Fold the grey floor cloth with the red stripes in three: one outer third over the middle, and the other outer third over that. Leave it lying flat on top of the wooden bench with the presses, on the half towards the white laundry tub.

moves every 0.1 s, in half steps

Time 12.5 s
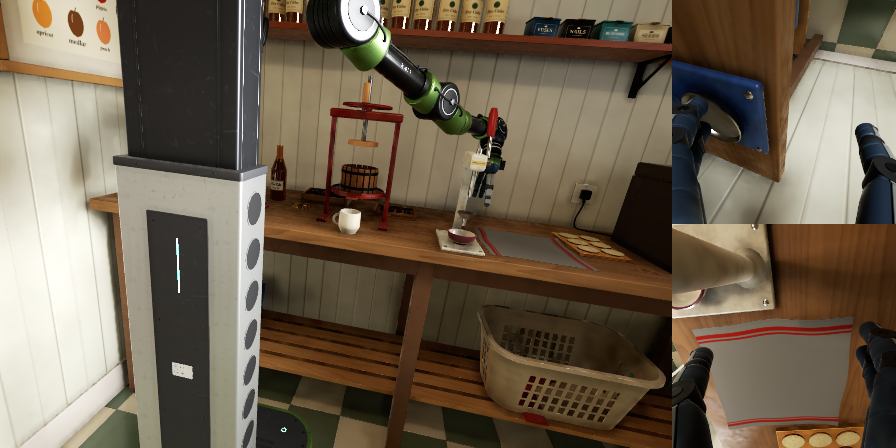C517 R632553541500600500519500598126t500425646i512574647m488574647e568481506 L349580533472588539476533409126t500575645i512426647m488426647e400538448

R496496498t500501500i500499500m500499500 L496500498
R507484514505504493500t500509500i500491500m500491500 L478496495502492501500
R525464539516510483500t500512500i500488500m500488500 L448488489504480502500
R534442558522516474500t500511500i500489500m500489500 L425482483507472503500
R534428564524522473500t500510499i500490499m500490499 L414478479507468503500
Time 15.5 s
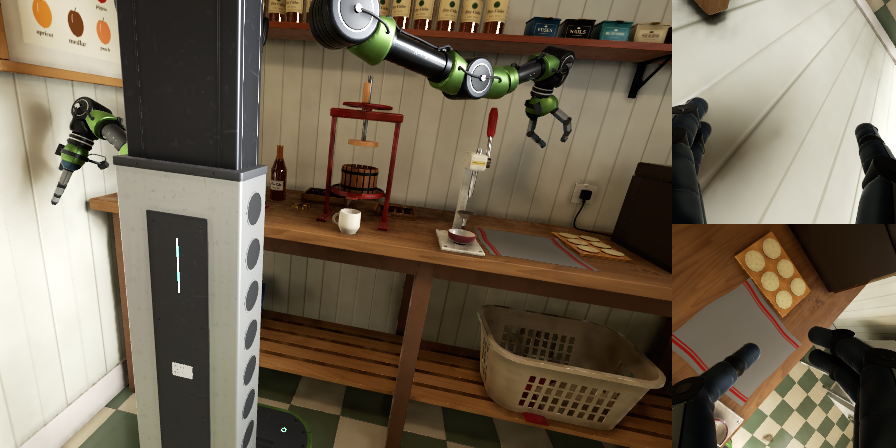C517 R675500533550586490559458431043t500469645i512530646m488530646e582467492 L300565506442579521533546418126t500575645i512426647m488426647e397542469

R493536449516552518500
R492536453518552519500
R492536453518552519500
R490534457516552518500
R488534456516552520500
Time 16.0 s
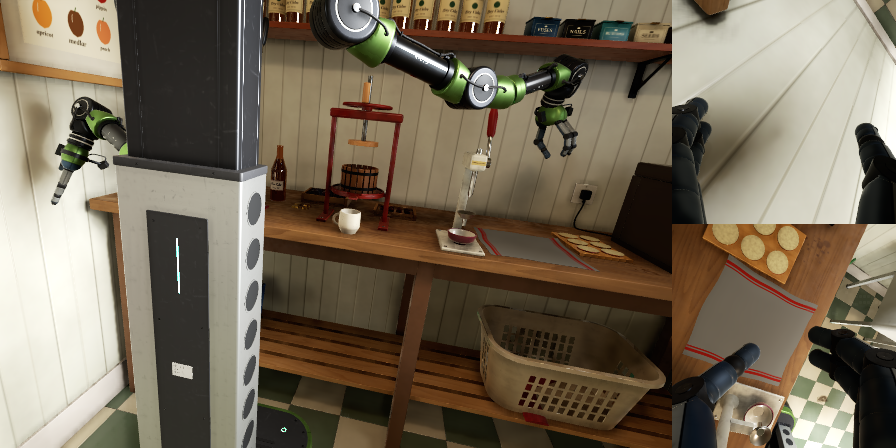C517 R674509522532594485529475408043t500469645i512530646m488530646e583473485 L300565506442579521533546418126t500575645i512426647m488426647e397542470

R487530460517550520500
R486528461519550521500
R486524466520550519500
R487522469520550519500
R486522470519550521500
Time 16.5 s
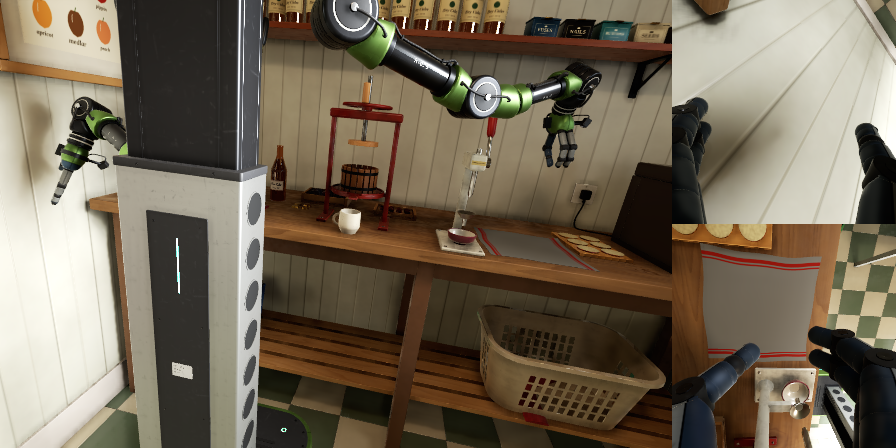C517 R671516515510599491493492401043t500469645i512530646m488530646e583479479 L300565505442579521533546418126t500575645i512426647m488426647e397542470

R488518473521550522500
R490512478516538518500
hold
R496498494504508502500
hold
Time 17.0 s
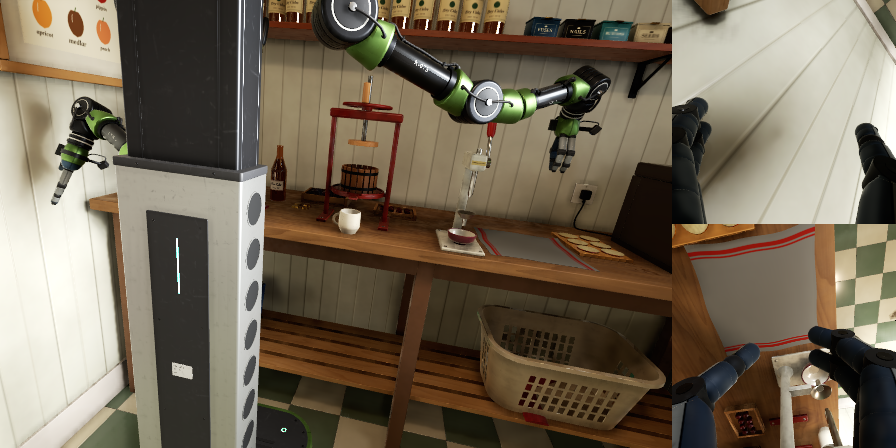C517 R669518512500600499473499404043t500469645i512530646m488530646e583482475 L300565505442579521533546418126t500575645i512426647m488426647e397542470

R496498498500500500500
hold
hold
hold
hold
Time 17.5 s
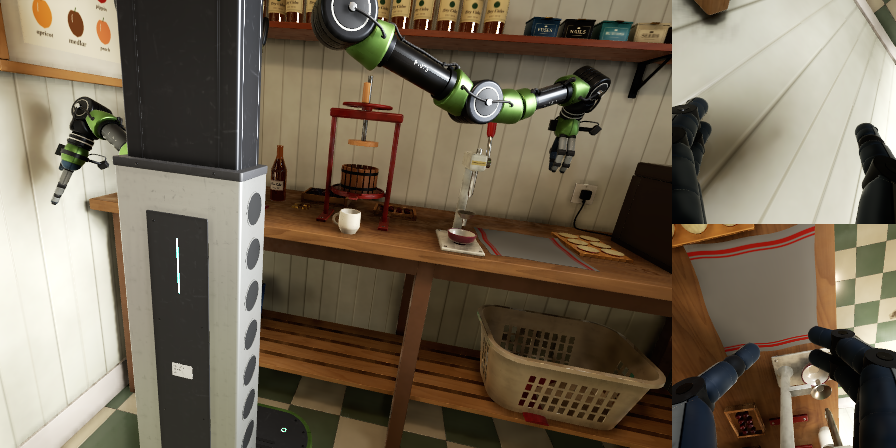C517 R669518512499600499472499404043t500469645i512530646m488530646e583482474 L300565506442579521533546418126t500575645i512426647m488426647e397542470

L496500498
R495494496 L494500498
R493494495
hold
hold
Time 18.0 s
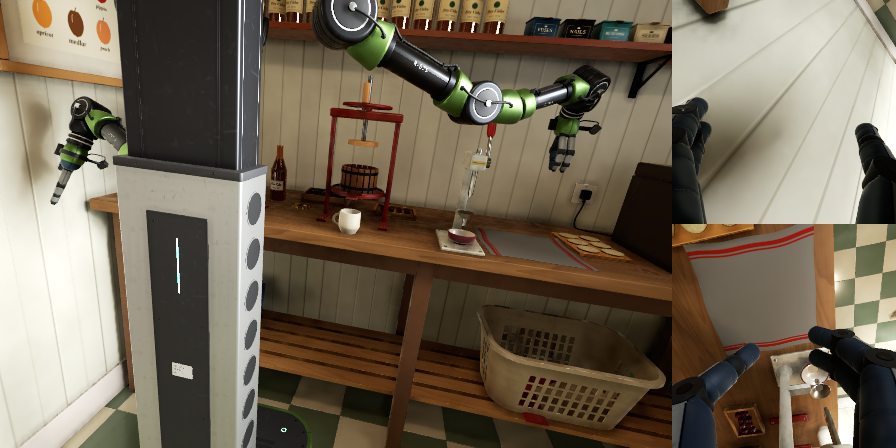C517 R669518512500600499473499404043t500469645i512530646m488530646e583483474 L299565505442579521533546418126t500575645i512426647m488426647e397542470

hold
hold
R498502499 L498506499
R498510499e500512500 L498516499e500514500
R496522498e500526500 L496526498e500526500
R496534498e500540500 L497538497e500540500
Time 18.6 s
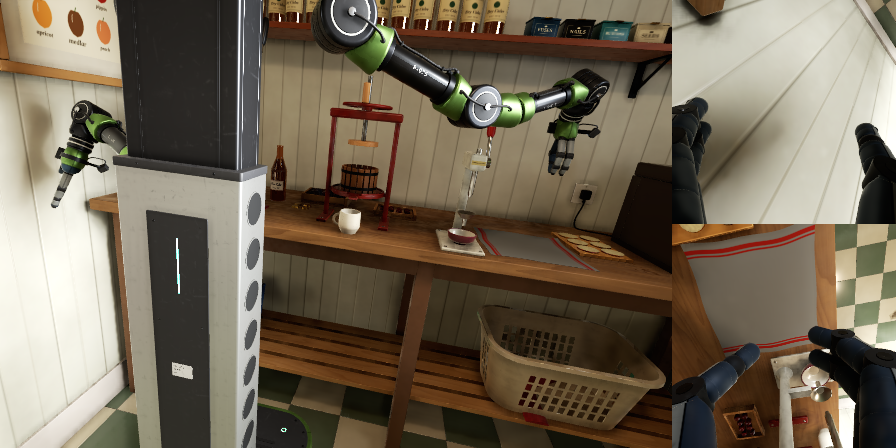C517 R669521512500600499473499404043t500469645i512530646m488530646e583485474 L299569505442579521533546418126t500575645i512426647m488426647e397544470

R496544498e500546500 L497546497e500546500
R496556498e500552500 L499558497e503550499
R496560498e498556499 L498564499e503550497
R496556498e498552499 L498560499e503550499
R499550497e500550500 L498552499e500550500
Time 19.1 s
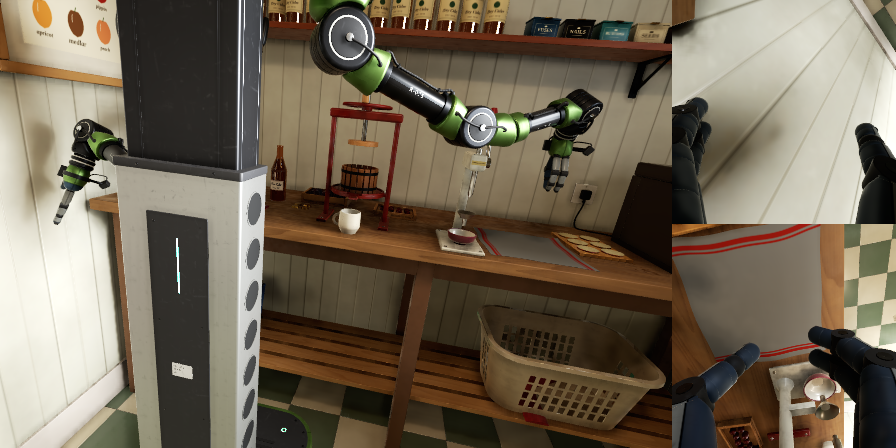C517 R669534512500600499473499404043t500469645i512530646m488530646e583497474 L299582505442579521533546418126t500575645i512426647m488426647e397555469

R499546497e500548500 L498550499e500550500
R497546497e500550500 L498550499e500550500
R496546498e500550500 L496552498e500550500
R496546498e500550500 L497550497e500550500
R498546499e500548500 L499550497e500550500
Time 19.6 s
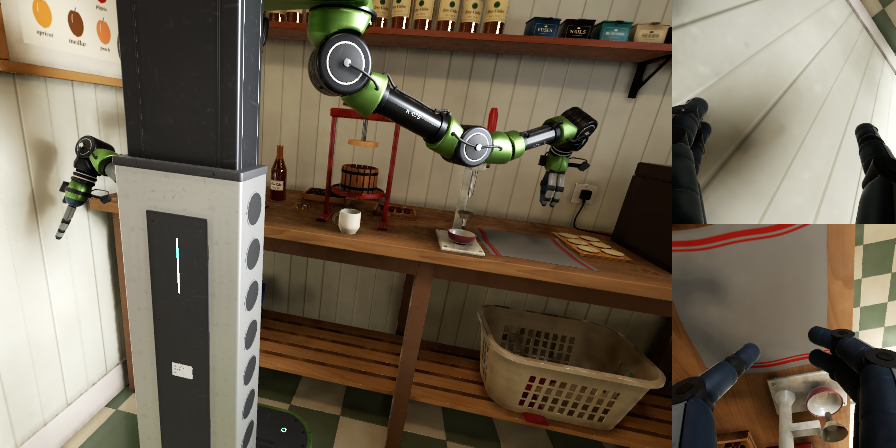C517 R669546512500600499472499404043t500469645i512530646m488530646e583508474 L299593505442579521533546418126t500575645i512426647m488426647e397567469

R498548499e500550500 L498550499e500550500
R496550498e500550500 L498552499e500550500
R496546498e500550500 L498550499e500550500
R496546498e500550500 L498552499e500550500
R498546499e500548500 L498550499e500550500
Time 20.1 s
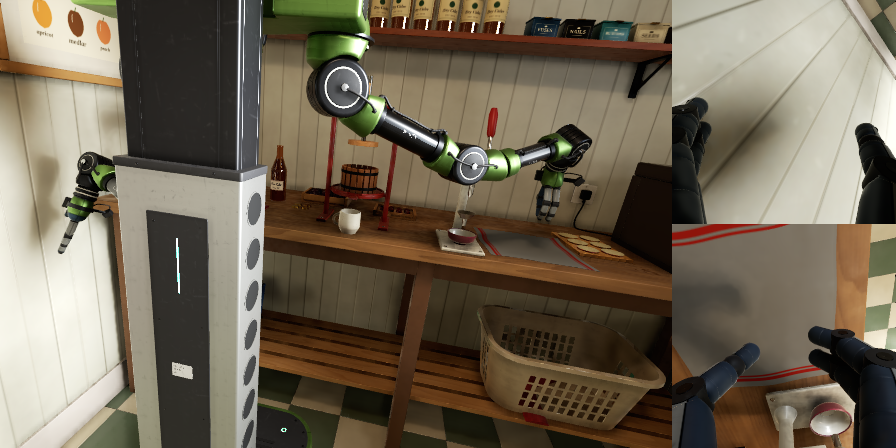C517 R669557512500600499473499404043t500469645i512530646m488530646e583520474 L299605505442579521533546418126t500575645i512426647m488426647e397578469

R499546497e500548500 L496548498e500550500
R499548497e500550500 L497550497e500550500
R497548497e500552500 L499552497e500550500
R496548498e500552500 L498552499e500550500
R496544498e500550500 L498548499e500550500
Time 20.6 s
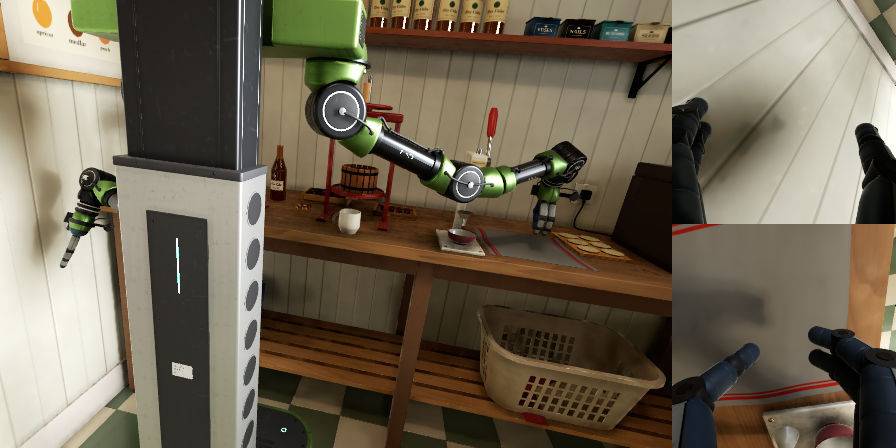C517 R669569512500600499472499404043t500469645i512530646m488530646e583531474 L299616505442579521533546418126t500575645i512426647m488426647e397590469

R498540499e502546501 L498542499e497550501
R498530499e502540501 L498534499e497546503
R498518499 L498522499e497530501
hold
hold
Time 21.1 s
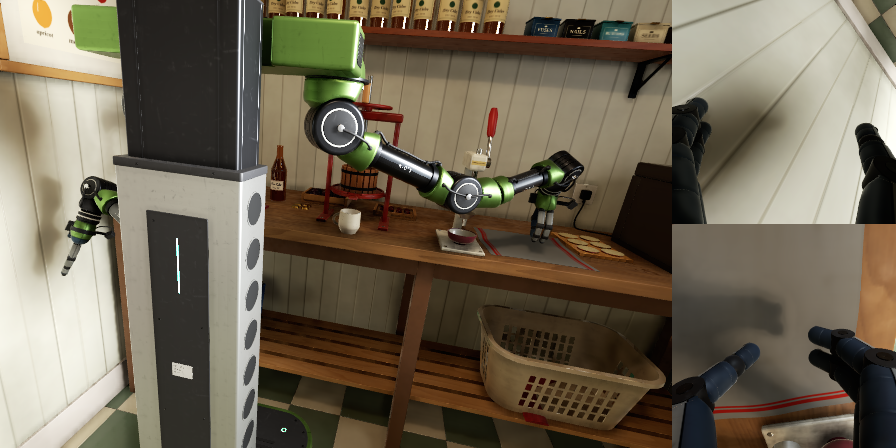C517 R669574512500600499473499404043t500469645i512530646m488530646e583539474 L299621505442579521533546418126t500575645i512426647m488426647e397598470

hold
R499530497
R501558498
R501566498
R500548500
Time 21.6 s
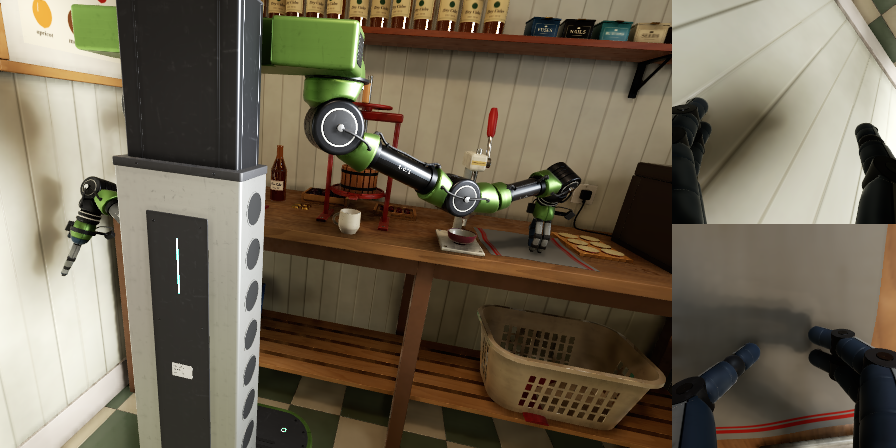C517 R669583512499600499473498404043t500469645i512530646m488530646e582540474 L299621505442579521533546418126t500575645i512426647m488426647e397598470

R498530499
R496518498
Rt500499500
R496516498500500500500
hold
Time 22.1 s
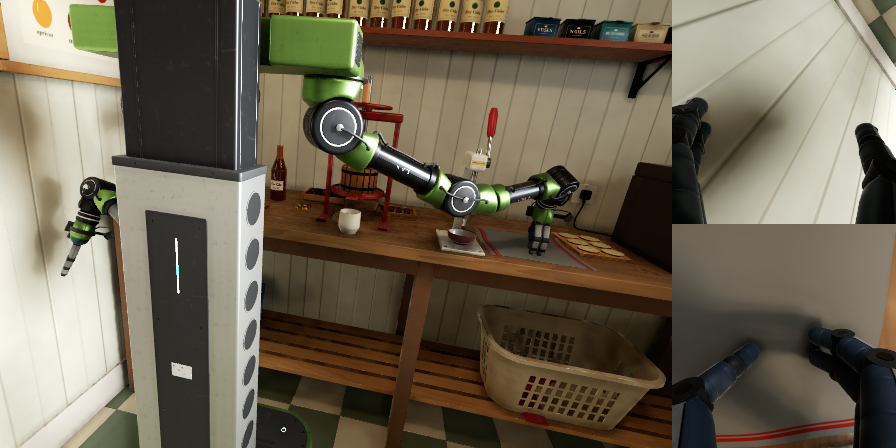C517 R669584512500600499472499404043t500469645i512530646m488530646e582541474 L299622505442579521533546418126t500575645i512426647m488426647e397598470

hold
Ri500501501m500501501
R495516496t500499501
R493512480
R489508459
R486508442499498502500
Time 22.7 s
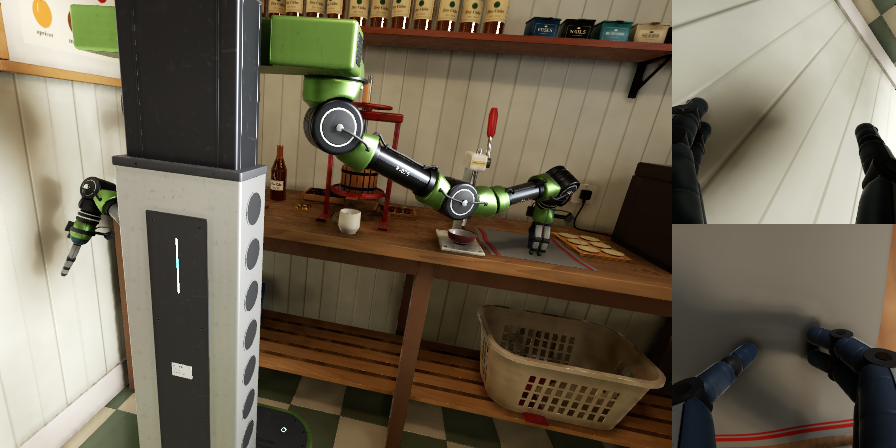C517 R669584510501600499473500404045t500467646i512528646m488528646e581544473 L299622505442579521533546418126t500575645i512426647m488426647e397598470

R485510437t500502500i500503501m500503501
R484510435499498502500t500503500 L499498497
R485510437499498502500i500504501m500504502
R485510437t500503500
R486510442499498502500t500503500
